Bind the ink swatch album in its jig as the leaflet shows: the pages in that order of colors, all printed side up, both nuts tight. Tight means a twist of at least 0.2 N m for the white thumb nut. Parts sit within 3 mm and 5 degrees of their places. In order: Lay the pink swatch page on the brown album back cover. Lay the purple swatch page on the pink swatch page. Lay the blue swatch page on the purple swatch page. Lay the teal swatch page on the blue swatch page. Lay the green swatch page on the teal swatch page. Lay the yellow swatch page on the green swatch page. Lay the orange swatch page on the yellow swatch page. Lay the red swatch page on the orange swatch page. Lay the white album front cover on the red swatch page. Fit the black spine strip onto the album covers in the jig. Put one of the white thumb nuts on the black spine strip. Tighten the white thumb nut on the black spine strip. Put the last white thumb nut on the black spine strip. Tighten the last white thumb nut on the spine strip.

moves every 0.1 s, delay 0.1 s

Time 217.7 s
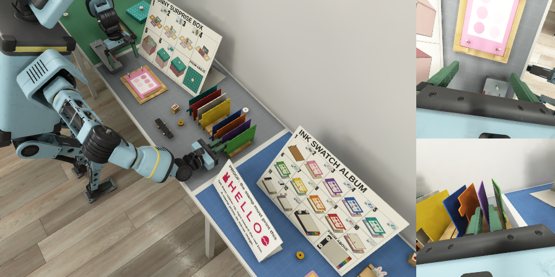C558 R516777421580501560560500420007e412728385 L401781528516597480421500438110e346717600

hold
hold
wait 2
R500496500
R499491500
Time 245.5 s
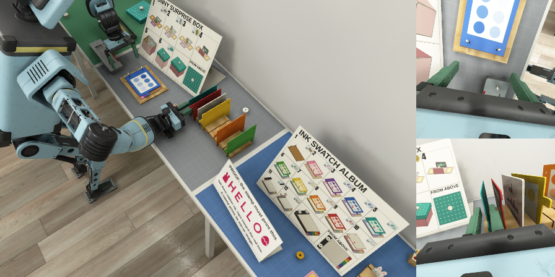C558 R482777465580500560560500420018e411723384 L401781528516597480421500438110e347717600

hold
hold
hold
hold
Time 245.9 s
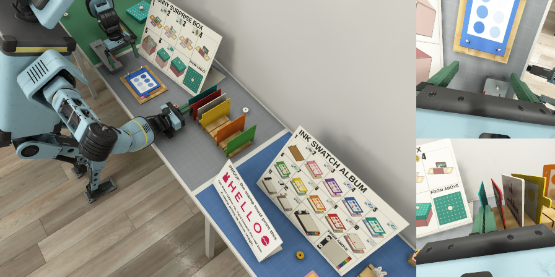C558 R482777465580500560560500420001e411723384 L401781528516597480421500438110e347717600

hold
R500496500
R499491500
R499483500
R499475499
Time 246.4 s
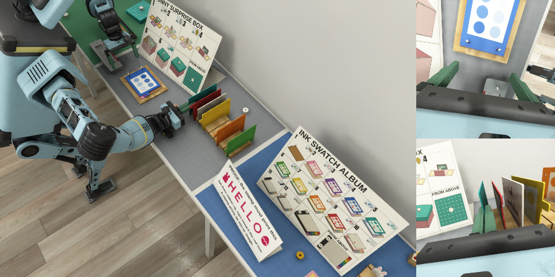C558 R482775465580501560560500420001e410722384 L401781528516597480421500438110e347717600

R496466497e486474495
R492461494
R487457490
R484456489
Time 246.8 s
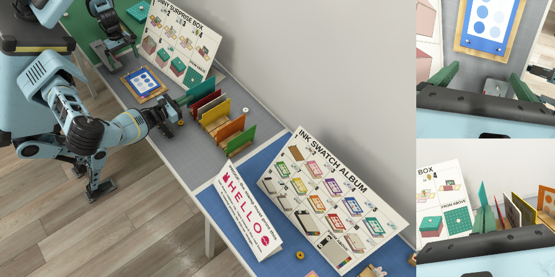C558 R480760463580500560560500420001e405711382 L401781528516597480421500438110e346717600

R483458490502498501500
R483463493504496502500
R485476498506493505500
R487489503509490508500
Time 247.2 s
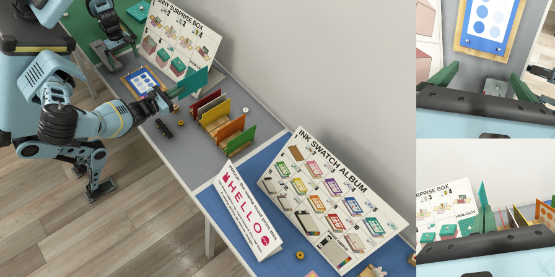C558 R473743460578500563563505422001e391695381 L401781528516597480421500438110e347717600

R489497506510488509500
R489499507510488509500
R489500507509488510500
R488500507509488511500
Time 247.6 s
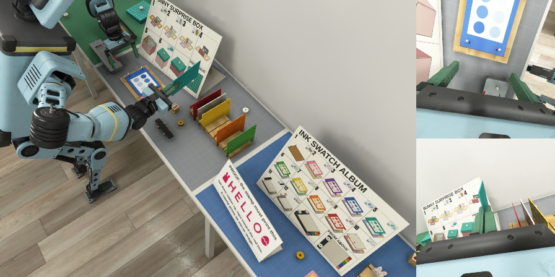C558 R467741462566500575573524436001e386696379 L401781528516597480421500438110e347717600

R489501507508489511500
R489502508508489511500
R489502508507488512500
R489502508507488512500
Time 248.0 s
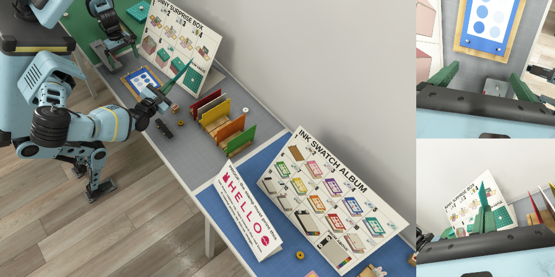C558 R463742465552500585577543453001e386695379 L401781528516597480421500438110e346717600

R489502508506488512500
R489503508506488512500
R489503508505488513500
R489504508505488513500
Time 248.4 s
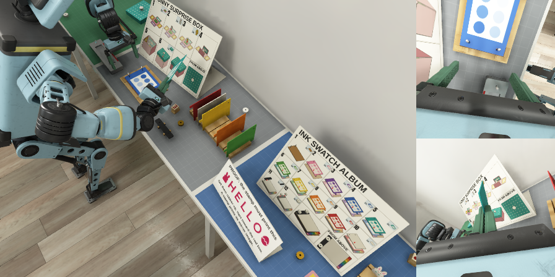C558 R458743469536500593574560471001e390693382 L401781528516597480421500438110e347717600

R489504509504488512500
R489504509503488512500
R489504508503488513500
R489504508502488513500
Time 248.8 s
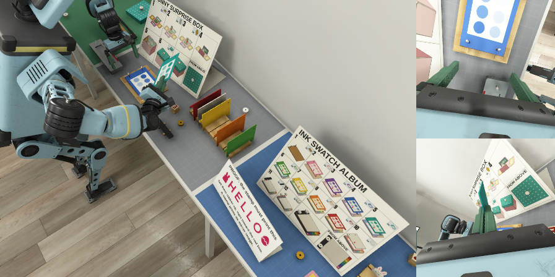C558 R453745472519500598565575487001e396693385 L401781528516597480421500438110e347717600

R489505509501488513500
R489506510501488513500
R488507510500488513500
R489507509499488513500e512507505
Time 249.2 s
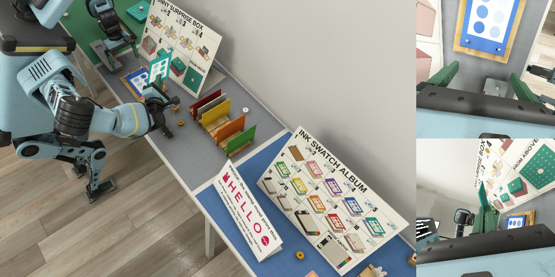C558 R448747476501500600550586499001e402694388 L401781528516597480421500438110e347717600

R488507509497488513500
R489507509496488512500
R489507510496488512500
R488509511495487512500
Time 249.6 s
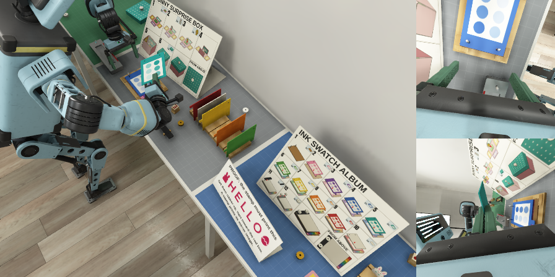C558 R443750480483503598533594503001e407696391 L401781528516597480421500438110e347717600

R488511511494487511500
R489512511493488510500
R488512512493488510500
R487514513492487509500e521499523
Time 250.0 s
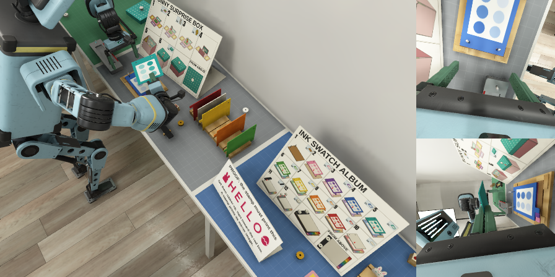C558 R438755485464508593517599498001e414699395 L401781528516597480421500438110e347717600

R487517515491487507500e525491536
R487522519490487504500e527488547
R487527523492489501500e526494547
R488530524494491498500
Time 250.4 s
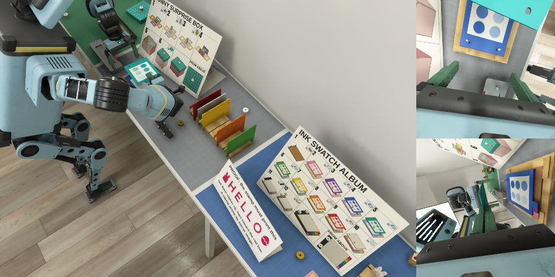C558 R433763493445515582509599488001e424697409 L401781528516597480421500438110e347717600

R492529519496495498500
R496525513498499499500
R499517509
R500511505
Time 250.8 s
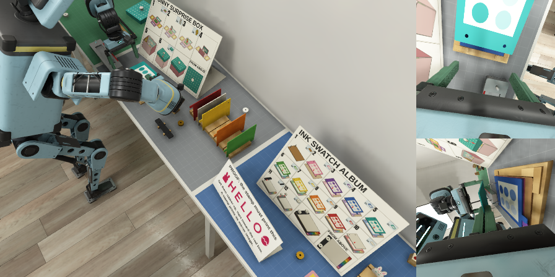C558 R429775500441520578512598484001e432701422 L401781528516597480421500438110e347717600

R500505502
hold
hold
R499502500
R498504500
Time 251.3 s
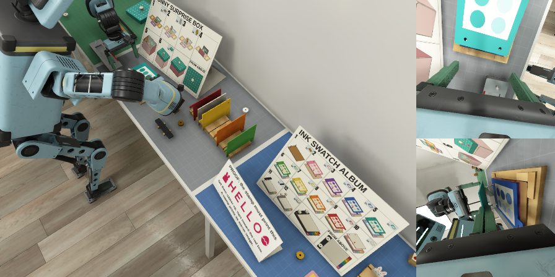C558 R430777501441520578512598484001e433703423 L401781528516597480421500438110e347717600

R498504500
R500504500
R500504500
R500505500
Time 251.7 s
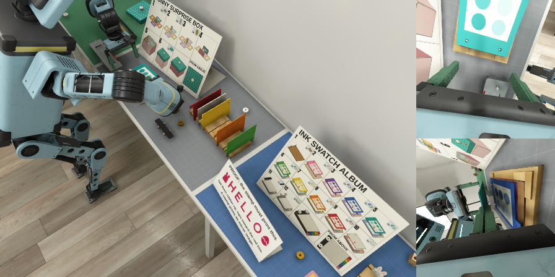C558 R429778501441520578512598484001e434704424 L401781528516597480421500438110e347717600

R500505500
R500506500
R500506499
R500505499
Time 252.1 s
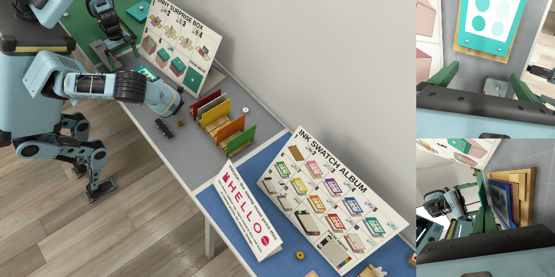C558 R429780501441520578512598484001e435705424 L401781528516597480421500438110e346717600

R501503500
hold
R500500500
hold
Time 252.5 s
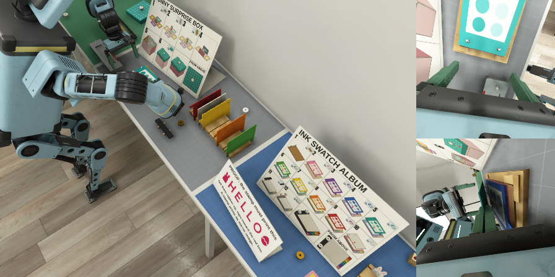C558 R429782501441520578512598484001e435706425 L401781528516597480421500438110e346717600

R500500500500500500535
R500500500
hold
hold
hold
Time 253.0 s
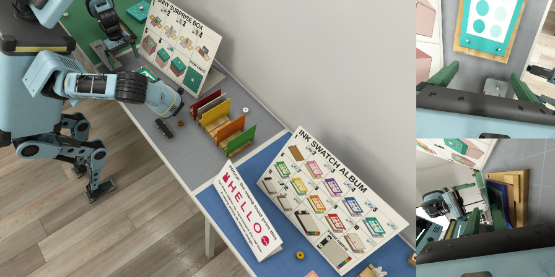C558 R429782501441520578512598484033e435706425 L401781528516597480421500438110e347717600

hold
hold
R501500498498501499500
R502500496496503497500
R504500494494505496500
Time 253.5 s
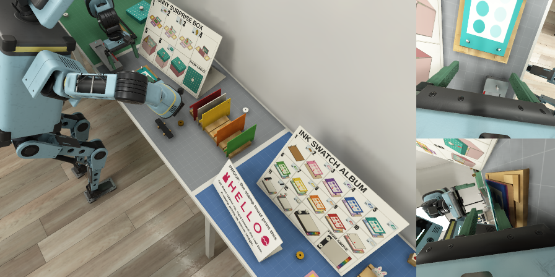C558 R429782501442521578512598483036e435706424 L401781528516597480421500438110e346717600

R505500491493506496500
R506500489492507495500
R507500488493506495500
R506500489495504496500
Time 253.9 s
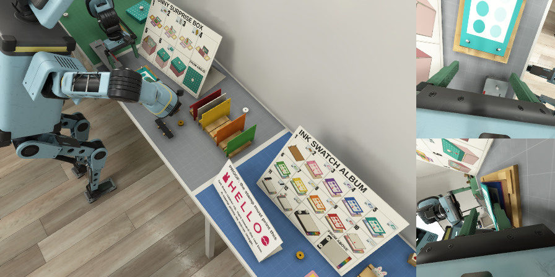C558 R431782497450533580517594472036e431699421 L401781528516597480421500438110e346717600

R505500492497503498500e494495494
R503500496
hold
hold
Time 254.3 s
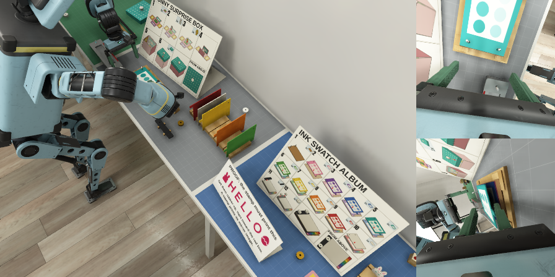C558 R433782494456539581519592466036e428696419 L401781528516597480421500438110e347718600

hold
R501500496
R503500492
R504499491
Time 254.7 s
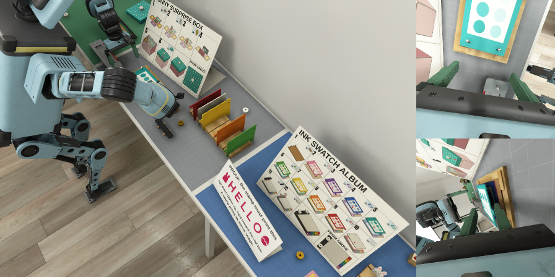C558 R434782492455539581519592466036e428696418 L401781528516597480421500438110e347717600

R504499492e500496503
R503500495
hold
hold
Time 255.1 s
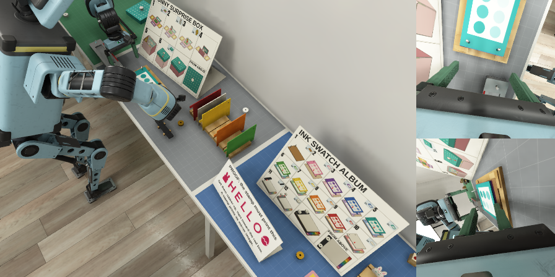C558 R435782490456539581519592466036e428695419 L401781528516597480421500438110e346717600

hold
R500496497499503500482
R501492494499506500500
R501489491500509500500
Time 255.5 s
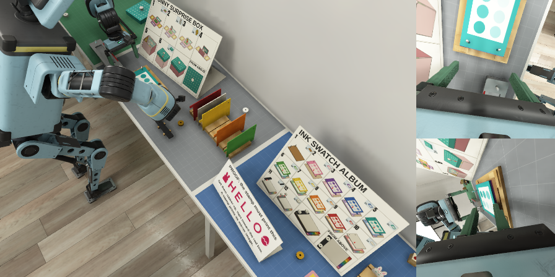C558 R435781489458539582518592465025e428694418 L401781528516597480421500438110e346717600

R502488488501511500500
R508486481501514500500
R514484473502516501500
R519485468503517501500
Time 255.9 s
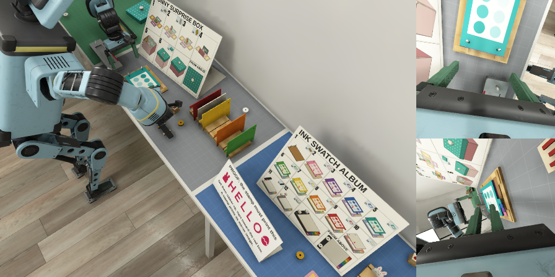C558 R438775482474538589511592463018e420689411 L401781528516597480421500438110e346717600

R522488466504517501500
R524490465505515500500
R525491465506514500500
R526492465507513498500
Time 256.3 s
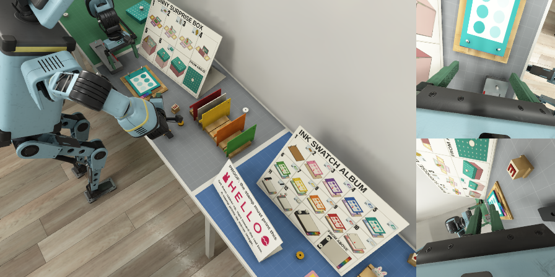C558 R447770467495532595502595468018e413686404 L401781528516597480421500438110e346717600

R526494465507512496500e491511482
R527495465507512494500
R527495465507512491500
R527496465506511488500
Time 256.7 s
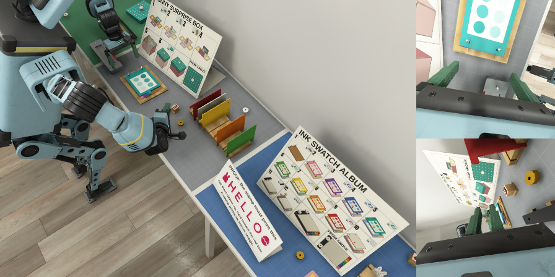C558 R459767452515522596503597477018e409690397 L401781528516597480421500438110e347717600

R526498467505510487500
R526500469503510486500
R525501471502510485500
R523501472501510484500
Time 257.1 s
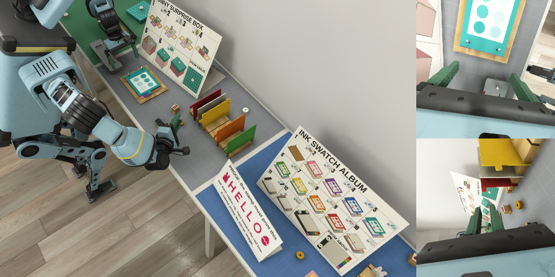C558 R470766438532511594520596482018e408696391 L401781528516597480421500438110e346717600

R521501474499509484500
R520502476497509485500
R520503477496509485500
R518503478495509485500
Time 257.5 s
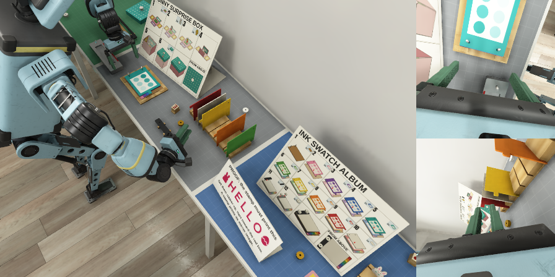C558 R479767427546504589539589476018e407703388 L401781528516597480421500438110e347717600

R517503479494509485500
R516504481493508485500
R515504483492508486500
R515504484491508487500
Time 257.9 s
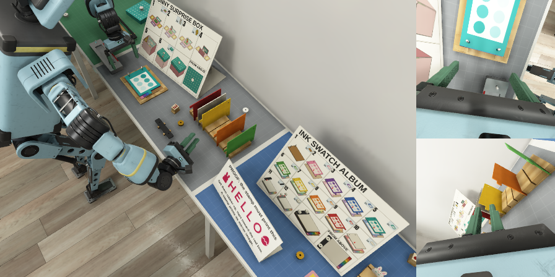C558 R486769418557501582554575462018e408708386 L401781528516597480421500438110e347717600

R514504485490508487500
R513505486490508487500
R513505486489508488500
R512505488489508488500
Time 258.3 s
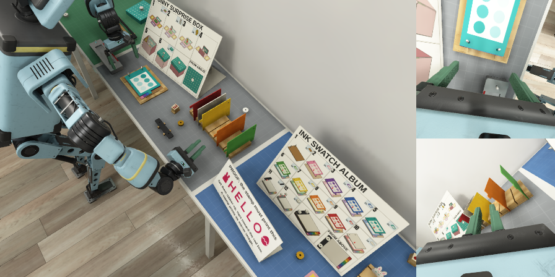C558 R492771412566500575561557446018e408711385 L401781528516597480421500438110e347717600

R512505489488508488500
R512505490488507489500
R512505491488507489500
R511505492488507489500
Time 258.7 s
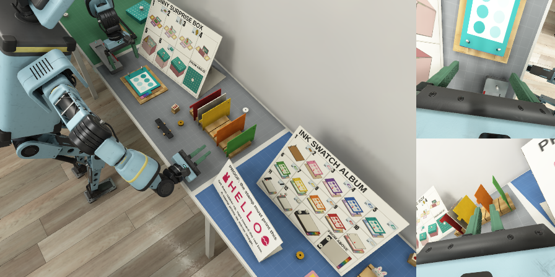C558 R497772407574501567563535431018e408713384 L401781528516597480421500438110e347717600

R511506493487507489500
R511505494487507490500
R513506496487507491500
R519507503489505493500
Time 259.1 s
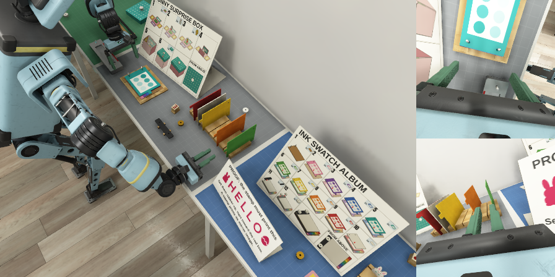C558 R502775404581500559559511420018e409716384 L401781528516597480421500438110e347717600

R525507511493503495500
R526504515497501497500
R522501515499500499500
R518499513500499500500
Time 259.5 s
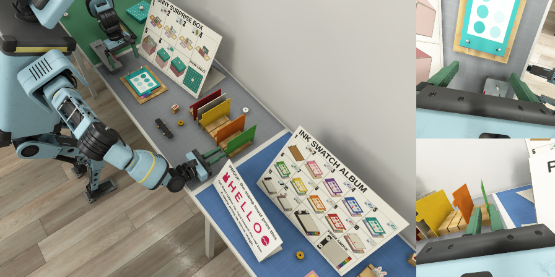C558 R512777409583500556556500417018e411723384 L401781528516597480421500438110e346717600

R515500511500498500500
R513500509500498500500
R511500507500498500500
R509500505500498500500
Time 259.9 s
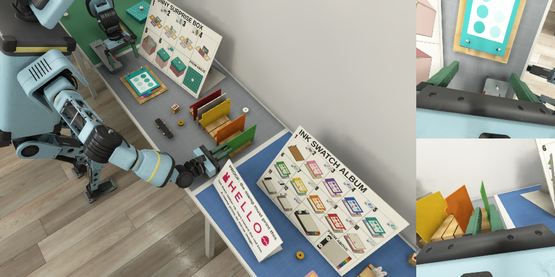C558 R518777413581500558558500419018e413729385 L401781528516597480421500438110e347717600

R506500503
R503500501
hold
hold
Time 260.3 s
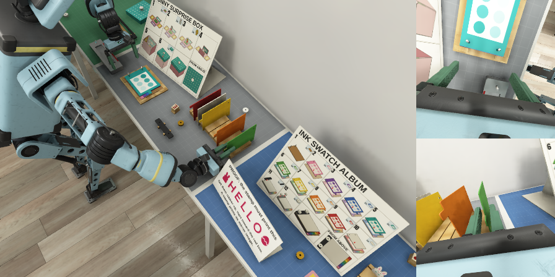C558 R521777414580500560560500420018e414732386 L401781528516597480421500438110e347717600

R500500500500500500482
hold
hold
hold
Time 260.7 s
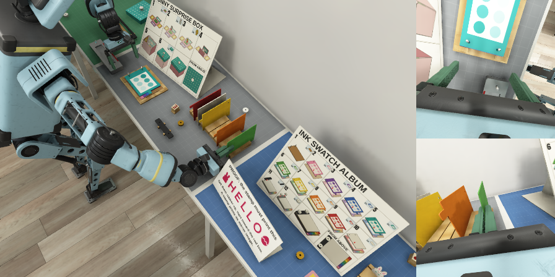C558 R521777414580500560560500420002e414732386 L401781528516597480421500438110e347717600

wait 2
R499496501
R499491501
R499482501
R499474500
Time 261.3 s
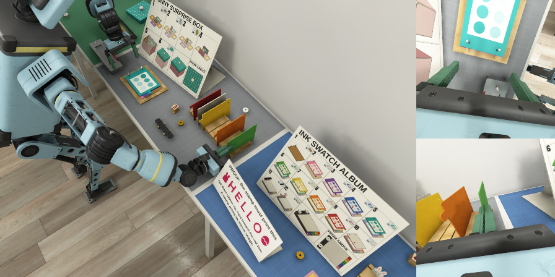C558 R521776414580500560560499420001e414731386 L401781528516597480421500438110e347717600

R495465498e491473495
R491460494
R487456489
R484456488500499501500
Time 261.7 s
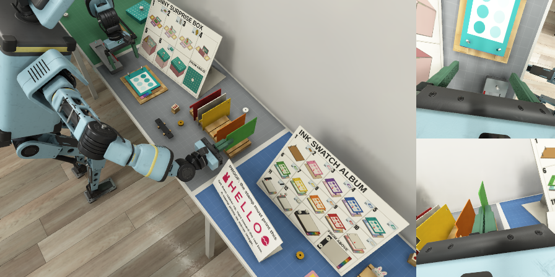C558 R519762413580500559559500420001e410719384 L401781528516597480421500438110e346717600

R482459492502498502500
R479464499504496503500e482470499
R476477510507492505500
R474489519509489507500
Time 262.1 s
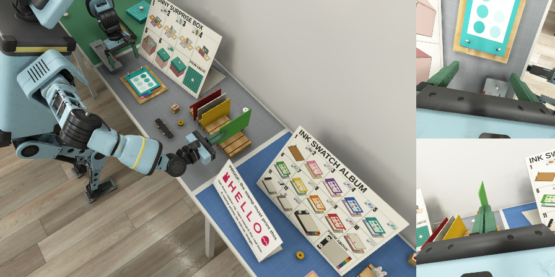C558 R511745410579501562562504421001e403703384 L401781528516597480421500438110e346717600

R475497524509488509500
R477498525509488510500
R477499525509488510500
R476501524509488510500
